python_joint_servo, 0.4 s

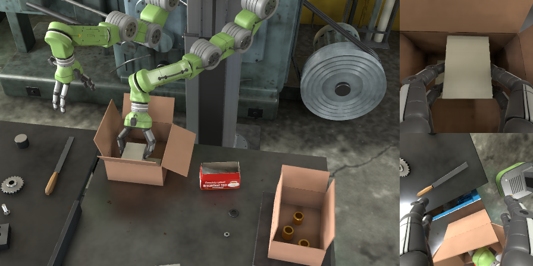R joints 25 47 66 4 108 162 -71, 585 -427 211, 0 1 -100, -90 43 0, 126, tips 18 -74 147, 18 74 147, -18 74 147, -18 -74 147. L joints -39 48 30 24 134 86 -76, 698 -191 73, 58 -3 -82, -2 -100 2, 65, tips 18 42 147, 18 -39 147, -18 -39 146, -18 41 147. Torso joints 682. Camera 1769 180 1243, -71 -9 -69, -14 99 1
right.servo_j([0.429, 0.828, 1.159, 0.068, 1.877, 2.835, -1.248])
right.gripper.move(0.126)
right.move_thumb(0.018, -0.074, 0.147)
right.move_index(0.018, 0.074, 0.147)
right.move_middle(-0.018, 0.074, 0.147)
right.move_ring(-0.018, -0.074, 0.147)
left.servo_j([-0.680, 0.839, 0.521, 0.412, 2.336, 1.507, -1.328])
left.gripper.move(0.065)
left.move_thumb(0.018, 0.042, 0.147)
left.move_index(0.018, -0.039, 0.147)
left.move_middle(-0.018, -0.039, 0.146)
left.move_ring(-0.018, 0.041, 0.147)
torso.move(0.682)

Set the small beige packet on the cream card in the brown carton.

right.servo_j([0.429, 0.827, 1.161, 0.067, 1.877, 2.835, -1.248])
right.move_thumb(0.018, -0.073, 0.147)
left.servo_j([-0.679, 0.820, 0.482, 0.424, 2.352, 1.447, -1.289])
left.gripper.move(0.050)
left.move_thumb(0.018, 0.033, 0.146)
left.move_index(0.018, -0.020, 0.143)
left.move_middle(-0.018, -0.019, 0.143)
left.move_ring(-0.018, 0.019, 0.143)
